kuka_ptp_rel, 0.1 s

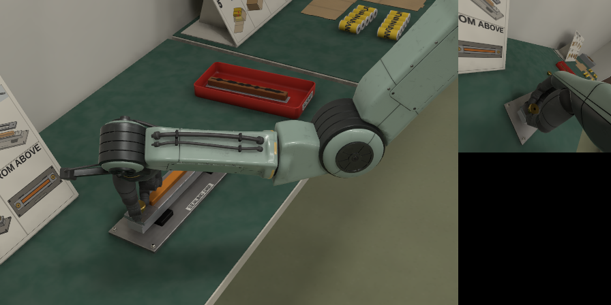R joints -53 32 68 -38 -101 88, 540 404 922, 0 0 -100, 74 -67 1, 19, tips 19 36 148, 31 74 150, 8 75 150, -13 51 67. Torso joints 740. Camera -263 870 1737, 60 -52 -61, -68 -74 -4

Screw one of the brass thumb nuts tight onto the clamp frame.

PTP_REL {A1 -0.03, A2 0.05, A3 -0.03, A4 0.00, A5 -0.04, A6 0.00}
GRIP(16.5)
SET_thumb({thumb_x -1.1, thumb_y -8.3, thumb_z 1.9})
SET_index({index_x 1.0, index_y 5.0, index_z 1.6})
SET_middle({middle_x 0.3, middle_y 5.2, middle_z 2.1})
